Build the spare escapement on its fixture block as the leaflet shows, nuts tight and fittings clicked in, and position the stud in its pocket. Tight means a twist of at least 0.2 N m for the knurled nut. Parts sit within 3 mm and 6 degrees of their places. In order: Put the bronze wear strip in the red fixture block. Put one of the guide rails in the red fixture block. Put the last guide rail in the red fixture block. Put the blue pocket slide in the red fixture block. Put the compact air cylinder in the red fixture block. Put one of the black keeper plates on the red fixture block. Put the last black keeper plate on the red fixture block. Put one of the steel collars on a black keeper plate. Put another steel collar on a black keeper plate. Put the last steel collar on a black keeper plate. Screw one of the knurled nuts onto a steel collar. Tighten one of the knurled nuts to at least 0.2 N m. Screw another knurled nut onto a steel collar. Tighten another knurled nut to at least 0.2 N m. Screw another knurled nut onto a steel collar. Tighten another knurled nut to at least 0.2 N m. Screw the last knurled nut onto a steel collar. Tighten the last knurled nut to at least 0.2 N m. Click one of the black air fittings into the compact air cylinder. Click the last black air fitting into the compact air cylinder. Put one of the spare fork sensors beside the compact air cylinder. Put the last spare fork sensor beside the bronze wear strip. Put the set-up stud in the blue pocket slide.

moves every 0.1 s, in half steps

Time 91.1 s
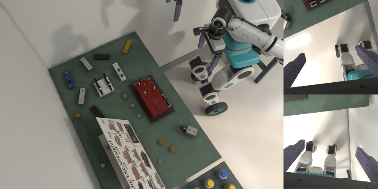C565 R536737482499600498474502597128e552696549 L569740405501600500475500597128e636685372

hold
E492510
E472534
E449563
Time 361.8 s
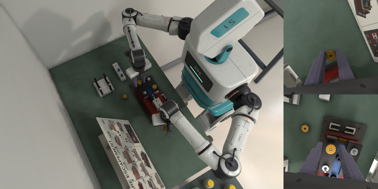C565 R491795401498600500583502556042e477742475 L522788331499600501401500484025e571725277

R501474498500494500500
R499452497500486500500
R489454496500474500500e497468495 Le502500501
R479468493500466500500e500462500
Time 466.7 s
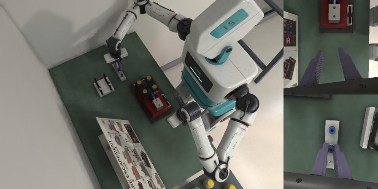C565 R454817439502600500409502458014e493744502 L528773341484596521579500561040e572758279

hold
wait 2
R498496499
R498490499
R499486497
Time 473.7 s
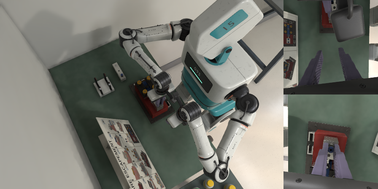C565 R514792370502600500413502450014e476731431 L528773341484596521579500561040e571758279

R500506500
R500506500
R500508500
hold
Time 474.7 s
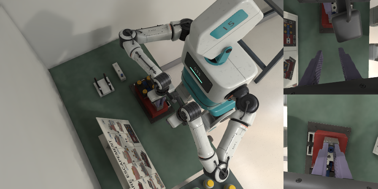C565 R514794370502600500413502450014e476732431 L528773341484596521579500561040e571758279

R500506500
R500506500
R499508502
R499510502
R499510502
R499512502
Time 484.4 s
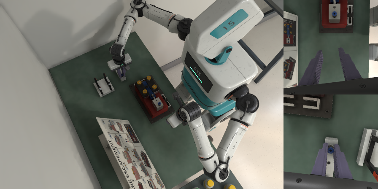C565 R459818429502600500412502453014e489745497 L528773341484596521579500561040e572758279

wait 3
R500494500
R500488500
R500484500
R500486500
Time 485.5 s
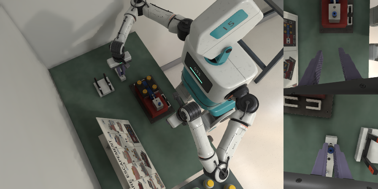C565 R459811429502600500412502453014e489742497 L528773341484596521579500561040e571758279

R506432496
R509418490
R511412487
R515414482
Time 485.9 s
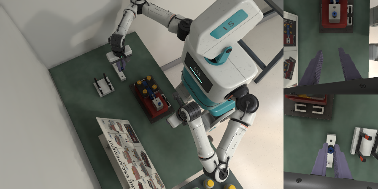C565 R461794427502600500412501453014e487738495 L528773341484596521579500561040e571758279

R529430470
R544452456
R558476445500498500500e477482456
R567492438
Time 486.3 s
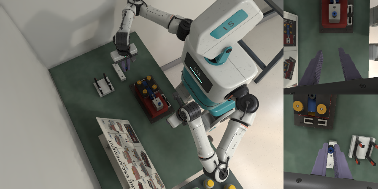C565 R470782418501600500412501453014e483734488 L528773341484596521579500561040e571758279

R568500436
R565502437499498497500
R564502439
R566502440
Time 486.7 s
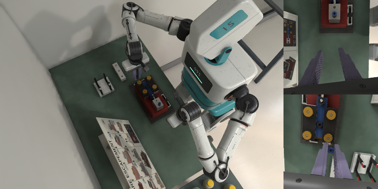C565 R485783404502600500412502452014e477733474 L527773341484596521579500561040e571758279

R569502437500498500500e481484424
R572504435
R570502435498498499500
R565502437
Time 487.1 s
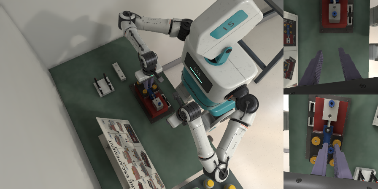C565 R499783392501600501413501451014e474729455 L528773341484596521579500561040e571758279

R553510442
R540520450
R525522462
R513518473
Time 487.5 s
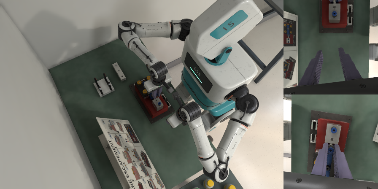C565 R510787379502600500413502451014e474730441 L528773341484596521579500561040e571758279

R504510487
hold
hold
hold
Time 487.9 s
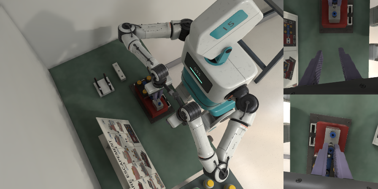C565 R511788377502600500413501451014e474731439 L528773341484596521579500561040e571758279

R501504498
R501510498
R500512500
R500512500
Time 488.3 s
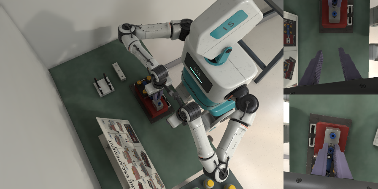C565 R511790377502600500413502451014e474732439 L528773341484596521579500561040e571758279

R500512500
R500510500
R498506499
hold
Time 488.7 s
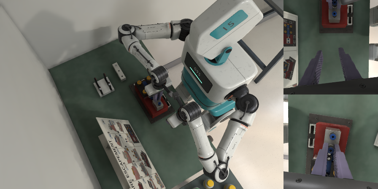C565 R511792377502600500413502451014e474733439 L528773341484596521579500561040e571758279

hold
hold
R500502500
R500506500
R500508500
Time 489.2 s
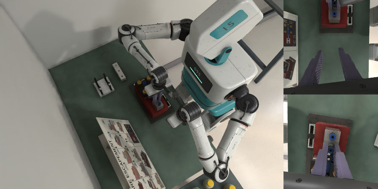C565 R511793377502600500413501451014e474733439 L528773341484596521579500561040e571758279

R500506500
hold
hold
hold
R500504500
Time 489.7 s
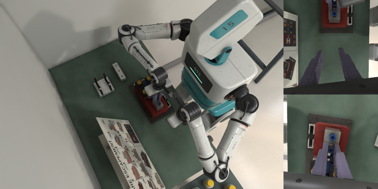C565 R511793377502600500413501451014e474734439 L528773341484596521579500561040e571758279

R498506499
R498508499
R499506497
hold
hold
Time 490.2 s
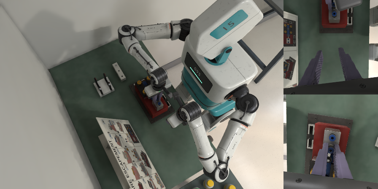C565 R510794377502600500413502451014e474734439 L528773341484596521579500561040e571758279

R500504500
R500508500
R500510500
R499512497
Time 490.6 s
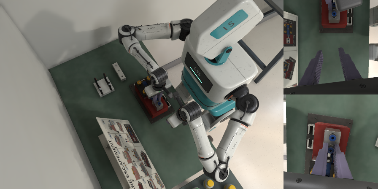C565 R510795377502600500413501451014e474734439 L528773342484596521579500561040e571758279

R499514497
R499516497
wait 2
R499512497e499498502
R499510497
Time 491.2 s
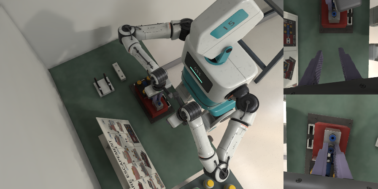C565 R510795377502600500413502451014e474734439 L528773342484596521579500561040e571758279

R499506497
R499502497
R499498497
R501496498
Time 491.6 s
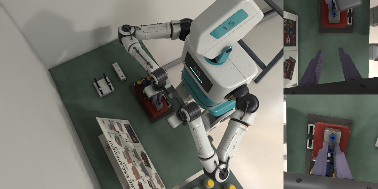C565 R510795377502600500413502451014e474733439 L528773341484596521579500561040e572758279

R501494498
hold
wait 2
R500502500
R500504500
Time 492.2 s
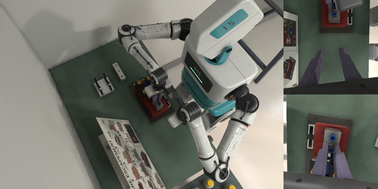C565 R511794376502600500413502451014e474733439 L527773341484596521579500561040e572758279

R498504499
R498504499
hold
hold
R498504499500498500514
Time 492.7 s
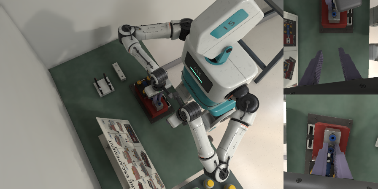C565 R511795376502600500413502451014e474734439 L528773342484596521579500561040e572758279

R498504499500498500513
R498504499500500500500
hold
hold
hold
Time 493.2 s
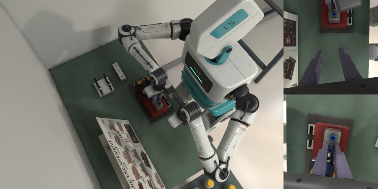C565 R510795376502600500413502450025e474734439 L528773341484596521579500561040e572758279

hold
hold
hold
hold
R502490501
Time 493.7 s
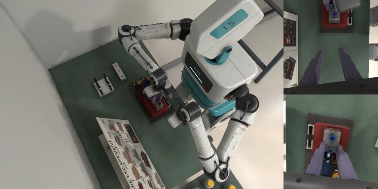C565 R510795376502600500413502450027e474734439 L527773341484596521579500561040e572758279

R502480501
R502478501
R500480500
R500480500
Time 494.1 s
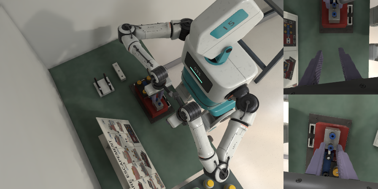C565 R510790376502600500413502450027e474732439 L527773341484596521579500561040e572758279

R499478502500500500540
R489472513500494500540
R473468523500488500540
R455468534500478500540
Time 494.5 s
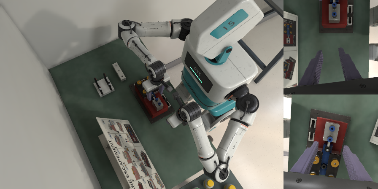C565 R506784380502600500417502444067e474729443 L528773341484596521579500561040e572758279

R443472538500470500539
R439484537502466501500e500496557
R439498532502466501500e505484554
R440502529500464500500
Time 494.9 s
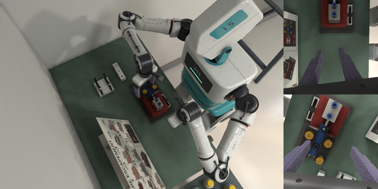C565 R493781387502600500434502425100e474728456 L528773341484596521579500561040e571758279

R441502527500464500500
R440504529502464501500
R442504529499464502500
R444502528499466502500
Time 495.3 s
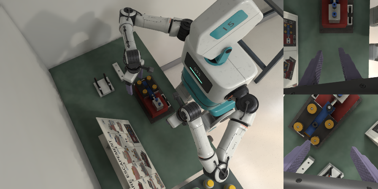C565 R480782392502600501457502410100e475731465 L528773341484596521579500561040e571758279

R444500528500466500500
R444502530500464500500e507502530
R443504532501464503500
R443502532501464503500
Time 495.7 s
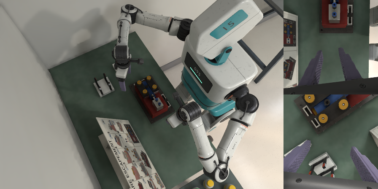C565 R467782398502600502483502401100e476732471 L528773341484596521579500561040e571758279

R442502529500464500500
R442502529500464500500
R442504529499464502500
R442506529499466502500
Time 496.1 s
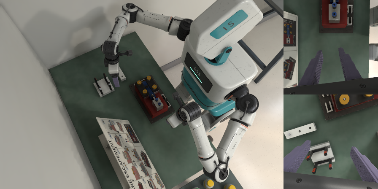C565 R454783404501600502511502401100e477733475 L528773341484596521579500561040e571758279

R444512530499466502500
R444528528499464502500
R445544526501464503500
R449550521502468501500e501510503
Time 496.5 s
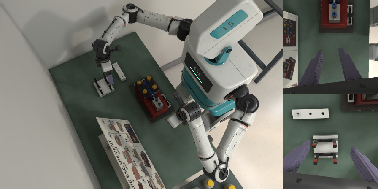C565 R443790410501600502537502407100e478736477 L528773341484596521579500561040e571758279

R457548515500472500500
R467536512499480502500
R480526510499486502500
R490512505
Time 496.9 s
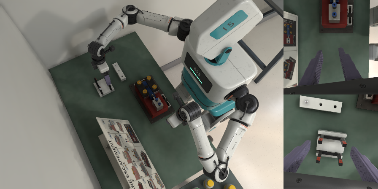C565 R437797412501600502550502413100e478738477 L528773341484596521579500561040e571758279

hold
R500500500
hold
R500500500500500500494
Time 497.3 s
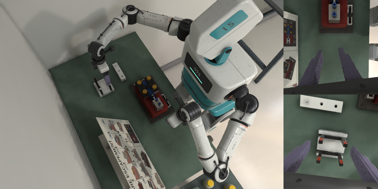C565 R437797412500600502550502413100e478739477 L528773341484596521579500561040e571758279

R503506499
R505512497
R508518496500500500504
R509522497
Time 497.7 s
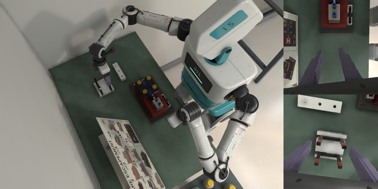C565 R438800411500600502550502413094e478740478 L528773341484596521579500561040e571758279

R507524498
R504526501
R501524503
R502520501
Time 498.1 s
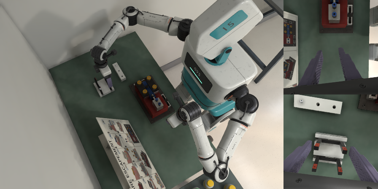C565 R439806412500600502550502413094e478742478 L528773341484596521579500561040e571758279

R501514498
R500510500
hold
hold
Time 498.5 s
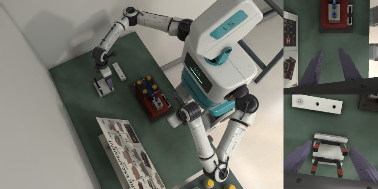C565 R439808412500600502550502413094e478743478 L528773341484596521579500561040e571758279

hold
R500500500500500500460
R500500500500500500460
R500500500500500500460
R500500500500500500460
R500500500500500500490
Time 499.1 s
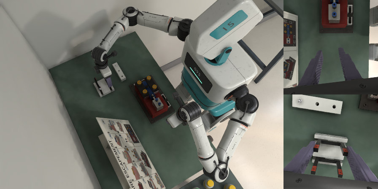C565 R439808412500600502550502413077e478743478 L528773341484596521579500561040e571758279

R500500500500500500490
R500500500500500500490
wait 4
R500492500
R500482500
R500478500
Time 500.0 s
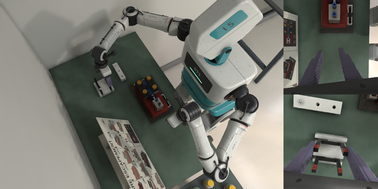C565 R439805412500600502550502413077e478742478 L527773341484596521579500561040e571758279

R500478500
R500480500
R503474499
R503446499
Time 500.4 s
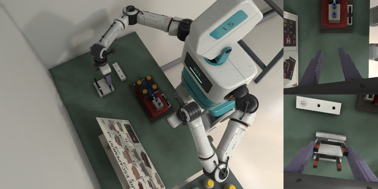C565 R439800412500600502550502413077e478741478 L527773341484596521579500561040e571758279

R506418496e498466493
R522416490
R543426485
R557434481
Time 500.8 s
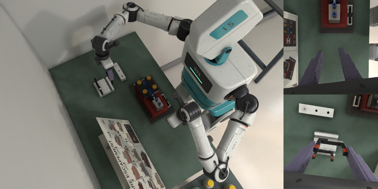C565 R446782409500600502550502413077e478734477 L527773341484596521579500561040e571758279

R564440479e501464496
R571446475e503454497
R576452475e506450496
R583470473
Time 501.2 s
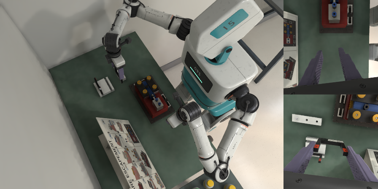C565 R462771404499600502550502413077e479725477 L528773341484596521579500561040e572758279

R587486472
R587496472e497486484
R585500471
R590500471
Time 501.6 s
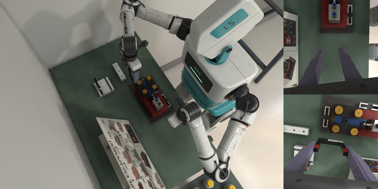C565 R481770398499600502550502413077e478721473 L528773341484596521579500561040e572758279

R592498469
R590496469e497476459
R588498470
R589500473
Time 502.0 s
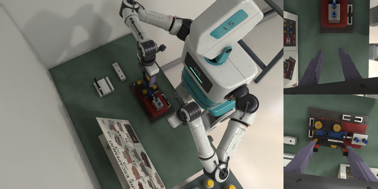C565 R501769391500600502550502413077e477717464 L528773341484596521579500561040e571758279

R590502471
R590500471
R585502471e509468435
R571526475
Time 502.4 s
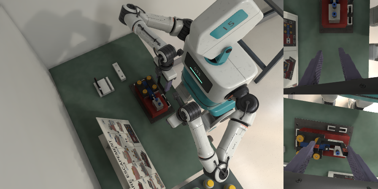C565 R520771385499600502550502413077e478711450 L528773341484596521579500561040e571758279

R555548480
R531544489
R512532496
R503530499e492524491
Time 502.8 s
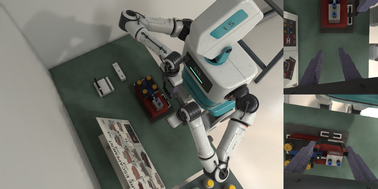C565 R526780383500600502550502413077e478712442 L528773341484596521579500561040e571758279

R498536499
R498540499
R498540499
R500540500
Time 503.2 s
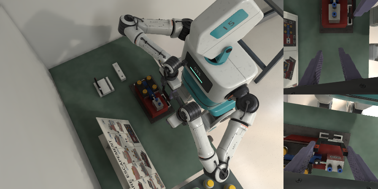C565 R526789383500600502550502413077e476718441 L528773341484596521579500561040e572758279

R502538501
R503534499
R501530498
R500522500
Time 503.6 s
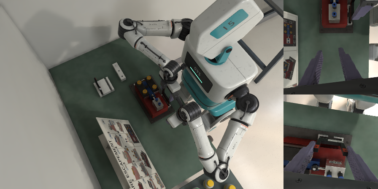C565 R526796383500600502550502413077e475723439 L528773341484596521579500561040e572758279

R500514500
R500506500
hold
hold
R500504500
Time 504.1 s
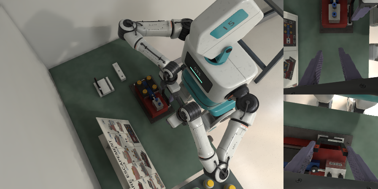C565 R526798383500600502550502413077e475724439 L527773341484596521579500561040e572758279

R498508499
R500510500
R500510500
R501510498
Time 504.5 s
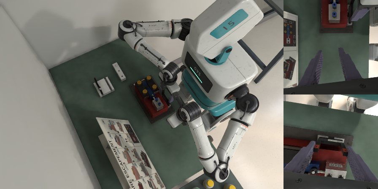C565 R526800383500600502550502413077e475725439 L528773341484596521579500561040e572758279

R501510498
R500506500
hold
hold
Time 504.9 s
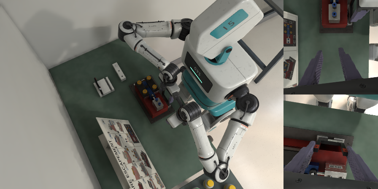C565 R526801383500600502550502413077e475726438 L527773341484596521579500561040e572758279

R500502500
R500504500
R500504500
R500504500
